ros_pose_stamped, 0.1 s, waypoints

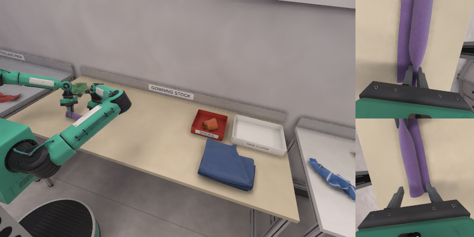R 600 -62 67, -23 21 -95, 97 -3 -24, 61. L 590 126 30, -35 -19 -92, -94 3 35, 12. Base. Camera -236 -860 901, 76 18 -62, 29 -96 7
right_pose: {position: {x: 0.6003, y: -0.0625, z: 0.0669}, orientation: {x: -0.716, y: -0.680, z: 0.013, w: 0.159}}
right_gripper: {position: 0.0607}
left_pose: {position: {x: 0.5904, y: 0.1259, z: 0.0299}, orientation: {x: 0.693, y: -0.691, z: -0.057, w: 0.197}}
left_gripper: {position: 0.0117}
base: {forward: 0.0000, left: 0.0000, turn_left: 0.000}

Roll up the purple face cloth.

right_pose: {position: {x: 0.6004, y: -0.0621, z: 0.0684}, orientation: {x: -0.716, y: -0.685, z: -0.012, w: 0.135}}
right_gripper: {position: 0.0614}
left_pose: {position: {x: 0.5908, y: 0.1262, z: 0.0299}, orientation: {x: 0.690, y: -0.685, z: -0.079, w: 0.217}}
left_gripper: {position: 0.0072}
base: {forward: -0.0001, left: 0.0005, turn_left: 0.000}
